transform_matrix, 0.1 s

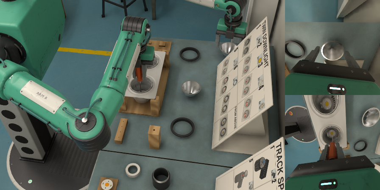R 491 -59 951, 0 0 -100, 100 2 0, 25. L 807 251 852, 0 0 -100, 98 -17 0, 87. Base. Camera 738 -957 1868, -18 65 -74, 98 19 -6
right matrix: -0.018 1.000 -0.001 0.491 1.000 0.018 0.002 -0.059 0.002 -0.001 -1.000 0.951; gripper: 0.025
left matrix: 0.173 0.985 -0.001 0.807 0.985 -0.173 0.001 0.251 0.000 -0.001 -1.000 0.852; gripper: 0.087
base: 0.000 0.000 0.000

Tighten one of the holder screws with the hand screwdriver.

right matrix: -0.408 0.913 -0.003 0.491 0.913 0.408 0.002 -0.059 0.003 -0.002 -1.000 0.952; gripper: 0.000
